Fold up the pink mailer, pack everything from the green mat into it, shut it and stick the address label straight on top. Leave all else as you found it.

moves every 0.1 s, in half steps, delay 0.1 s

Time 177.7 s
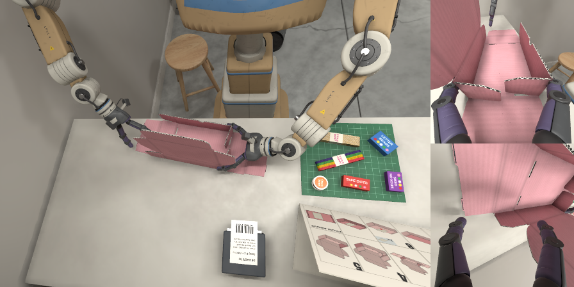C568 R410677318543580458588452499126t500426646i500574647e372585391 L484683309413545521524500597126t500580642i500421641e573615337

R479496498495498491500
Lt500480507i500541509
R501496503500500500500
hold
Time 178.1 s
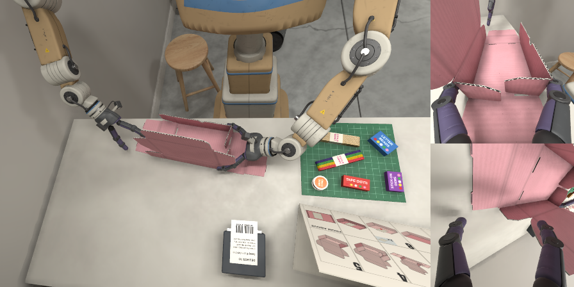C568 R405676317549575456584446503126t500426646i500574647e372586392 L484683309413545521524500597126t500580642i500421641e573615337

hold
R502498501t500501501
Rt500513506i500492504
Rt500546511i500470509
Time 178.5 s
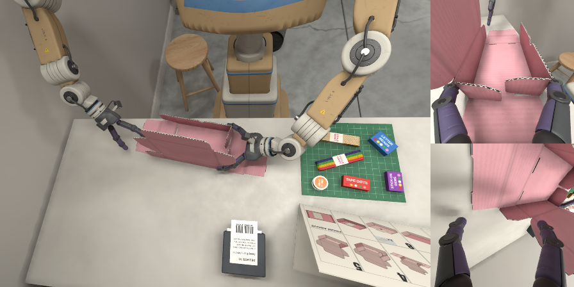C568 R405676317549575456585447503126t500426646i500574647e372586392 L484683309413545521523500597126t500581642i500422642e573615337

Rt500576503i500448509
Rt500592482i500449505
Rt500570474i500466501
hold
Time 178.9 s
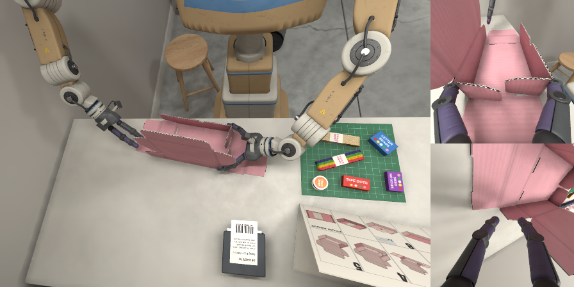C568 R405676317549575456585447503011t500502652i500530657e372586392 L484683309413545521523500597126t500581642i500422642e573615337

Rt500514491i500484499
Rt500506496i500479496
Rt500496501i500467482
Rt500486502i500475464
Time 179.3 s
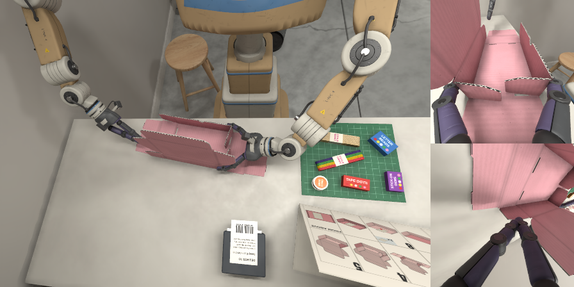C568 R405676317549575456585447503000t500521644i500531658e372586392 L484683309413545521523500597126t500581642i500422642e573615337

Rt500484501i500481456
Rt500483502i500484459
Ri500490475
Rt500496500i500503495
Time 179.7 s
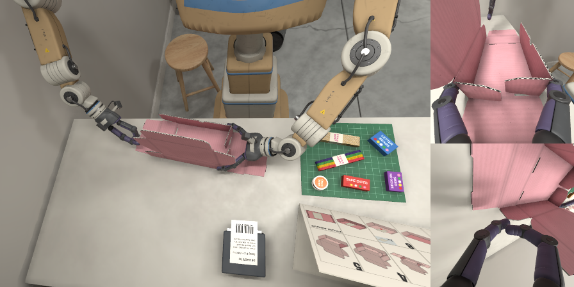C568 R405676317549575456585447503000t500504646i500509618e372586392 L484683309413545521523500597126t500581642i500422642e573615337

Ri500502497
R502498501t500500498
R503502493t500499500i500500497
R506506485 Lt500480507i500542509
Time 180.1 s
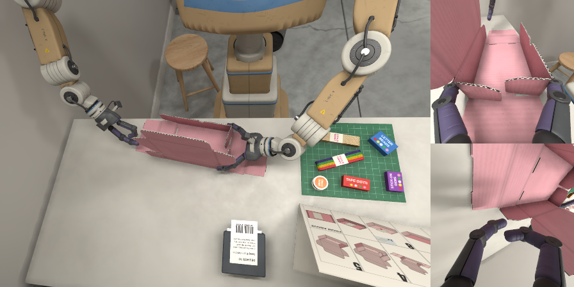C568 R405676317549575456585447503000t500501646i500511610e372586392 L484683309413545521523500597126t500581642i500422642e573615337

R508510477
R509512475
R509512474
R513512475
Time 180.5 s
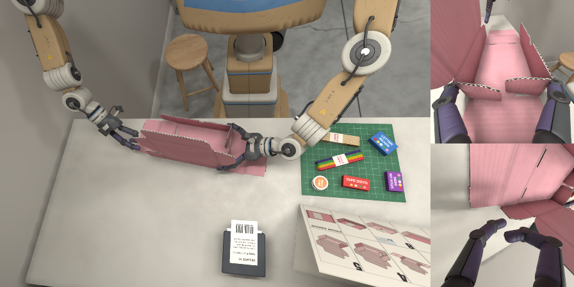C568 R406679312549575456584447504000t500500646i500511608e374588387 L484683309413545521523500597126t500581641i500422642e573615337

R518512479e516508468
R522510485
R527508492
R530506500
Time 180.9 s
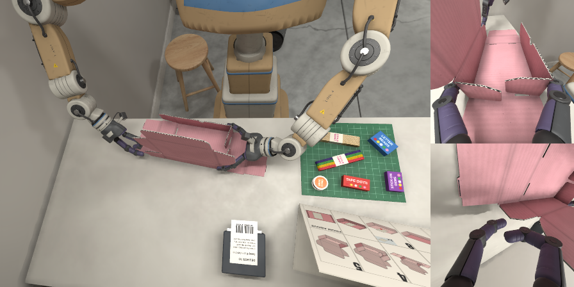C568 R409681308549575456584446504000t500500646i500511608e377590381 L484683309413545521523500597126t500581641i500422642e572615337

R530502506
R527500514
R521500522
R520500528
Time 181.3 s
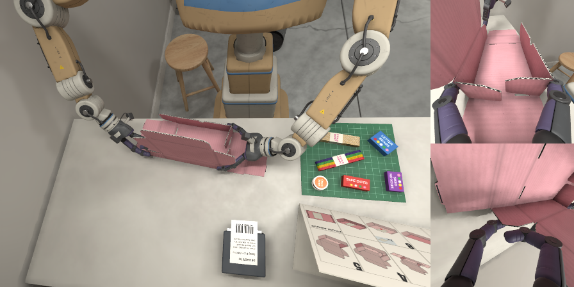C568 R414683308549575456585447503000t500500646i500511608e377591381 L484683309413545521523500597126t500581641i500422642e572615337

R521500531
R524498530
R528498530
R531498529
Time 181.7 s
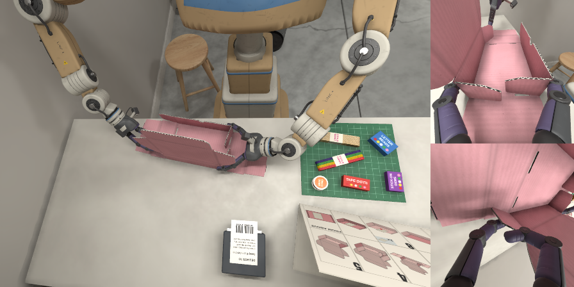C568 R418683314549575456585447503000t500500646i500511608e376590385 L484683309413545521523500597126t500581641i500422642e572615337

R535498526t500501499
R533498519
R533500514
R535500511
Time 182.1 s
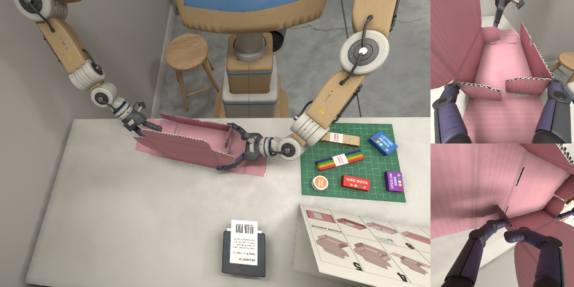C568 R425684319549575456585447503000t500500646i500511608e375591386 L484683309413545521524500597126t500581641i500422642e572615337

R536498507t500501500
R537496501
R539498495
R542498490t500504499e514504469
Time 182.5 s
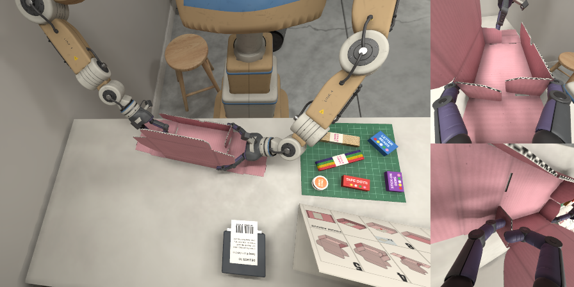C568 R430684320549575456585447503000t500498647i500511608e375592385 L484683309413545521524500597126t500581641i500422642e572615337

R549498482 Lt500474508i500538508
R542500475t500507497
R529498473t500505498
R522496475
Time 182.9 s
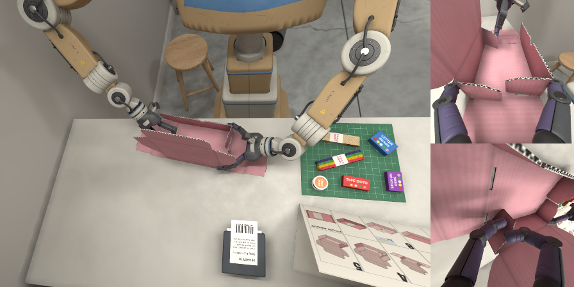C568 R438684316549575456585447503000t500500646i500511608e378593380 L484683309413545521524500597126t500581641i500422642e573615337

R518496473t500502499
R516496472t500500499
R511496474t500499500
R507496479t500498501
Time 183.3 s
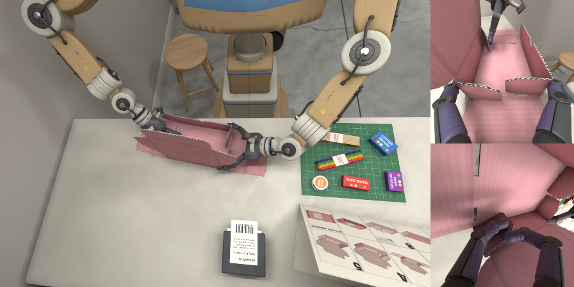C568 R442684311549575456585447503000t500503645i500511608e381594375 L484683309413545521524500597126t500581641i500422642e573615337

R504496486
Rt500498501
Rt500498501
Rt500498501
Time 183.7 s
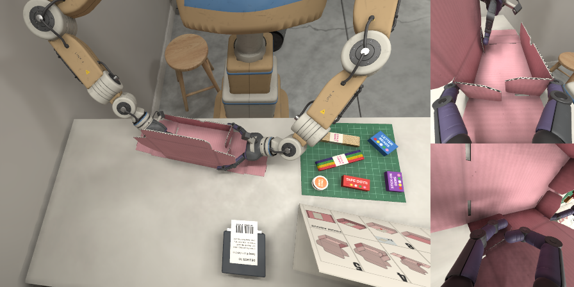C568 R443684308549575456585447504000t500502645i500511608e383594372 L484683309413545521524500597126t500581641i500422642e573615337

Rt500498501
Rt500498501
R499498502
R499500502
hold
R500498500
hold
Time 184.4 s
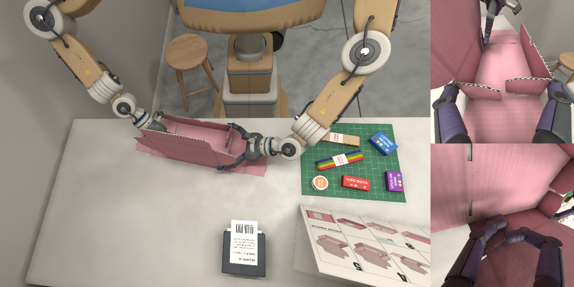C568 R442684307549575456585447503000t500500646i500511608e383594372 L484683309413545521524500597126t500581641i500422642e573615337

hold
R499496513
R495496522
R489498530
R486498533
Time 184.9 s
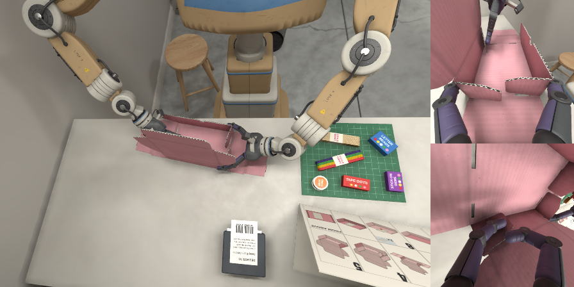C568 R442684310549575456585447503000t500499647i500511608e382594374 L484683309413545521524500597126t500581641i500422642e573615337

R478498536
R472498534
R469498530t500501500
R466498527
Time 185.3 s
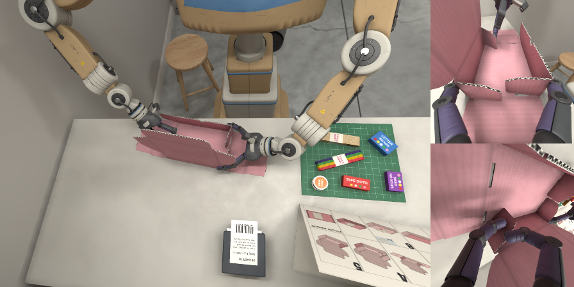C568 R437684317549575456585447503000t500499647i500511608e378593380 L484683309413545521524500597126t500581641i500422642e573615337

R464500522
R462498518
R462496518506500496500
R465494520510498491500e494486508
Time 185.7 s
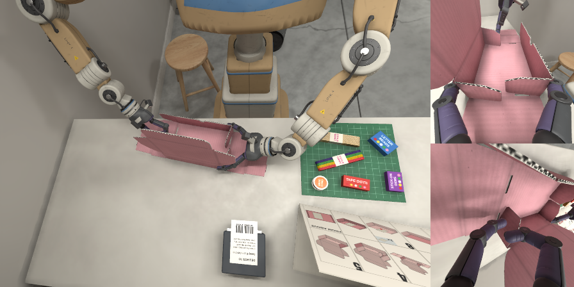C568 R429684321549575456584447503000t500500647i500511608e375592386 L484683309413545521524500597126t500581641i500422642e573615337

R467492521513498490500
R471494522515498491500
R472496525515498491500
R473496527513498490500
